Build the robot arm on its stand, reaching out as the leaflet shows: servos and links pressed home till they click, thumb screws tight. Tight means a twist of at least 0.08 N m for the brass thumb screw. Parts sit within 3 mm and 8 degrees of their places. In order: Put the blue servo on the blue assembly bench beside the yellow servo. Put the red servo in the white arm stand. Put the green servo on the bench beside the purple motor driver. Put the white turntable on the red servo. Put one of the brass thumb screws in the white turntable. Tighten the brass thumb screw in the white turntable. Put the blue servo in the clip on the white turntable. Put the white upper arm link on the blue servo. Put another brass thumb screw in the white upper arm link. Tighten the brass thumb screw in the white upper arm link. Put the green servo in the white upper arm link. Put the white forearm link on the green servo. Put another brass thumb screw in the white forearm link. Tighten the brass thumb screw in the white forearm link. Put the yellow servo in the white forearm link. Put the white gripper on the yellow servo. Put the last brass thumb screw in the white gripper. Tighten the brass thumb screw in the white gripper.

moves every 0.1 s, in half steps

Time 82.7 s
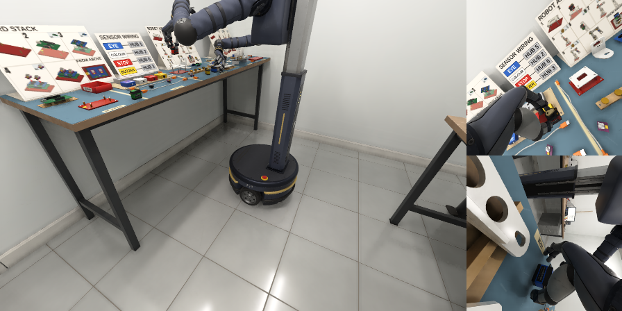C534 R469566619448567447572501431071t515506624i522598624m506587625r490541563l478540557e549520680 L416528566500600500588500453015t515468624i524439625m507438626r490457556l478458551e453507480

Ri503497500r500500502l500500502
Ri503495501l500500502 L500500500
Ri503494501
R502500504i503492501r500499501 L499502504
R508474515501502499500i503491501 L495506517
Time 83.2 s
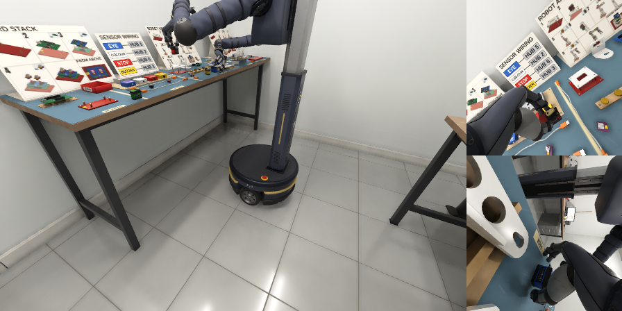C534 R470566618448567447572501431070t515506624i524594625m506587625r490541565l478539559e549520680 L416528566500600500588500453015t516468624i524438625m506439626r490457556l478458551e453508481

R511448529500508497500i502491501 L493508534
R491438540494526486500i499497500 L490512550
R463446547487546475500i498500500e507474517 L488516564
R444460547486554471500 L484522577
R434474543486556471500 L480526587501500501500
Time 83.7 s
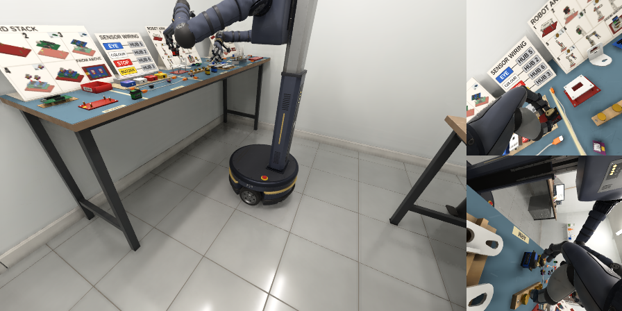C534 R464552630445572458547485413066t515506624i524587625m506587625r490540566l478539559e552514685 L413532582500600499588500453015t516468624i524438625m506439626r490457556l478458551e449512496

R430480542484558470500 L481530596
R431478543484560470500 L482530600
R433476544486558471500e480478504 L483532593t501481493
R431476543486558471500t500504500i500496500m500496500e476472505 L483530579
R433476542487558469500t500511500i500488500m500488500 L487534556
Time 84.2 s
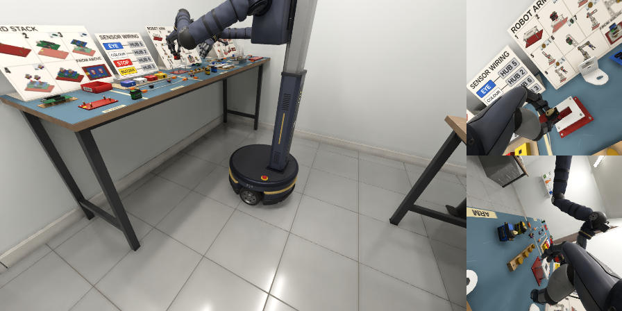C534 R446547641449582475493467406066t515506624i524588625m506587625r490540566l478539559e546510685 L408540605500600500588500453015t516468624i524438625m506439626r490457556l478458551e447515519

R433478542487558469500t500511500i500488500m500488500 L492534536
R431478540486560471500t500511500i500488500m500488500 L498528517
R433480539486558471500t500508500i500495500m500494500 L502520504
R436482541487556472500t500502500i500496500m500496500e452452494 L501512499501502501500
R438484541489552474500t500503500 L499508499
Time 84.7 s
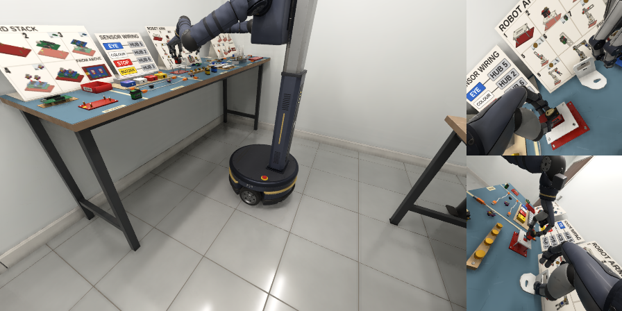C534 R426541655467594487431467435036t515521625i524573625m506572626r490540566l478539559e535500684 L407548612499600500588501452015t515468624i524438625m506439626r490457556l478458551e449517523

R448484534490542478500t500503499i499496499m500497499
R462488525493530483500t500502500i500499500m500499500 L500502500
R479494514498518490500
R493500505m500501500
hold
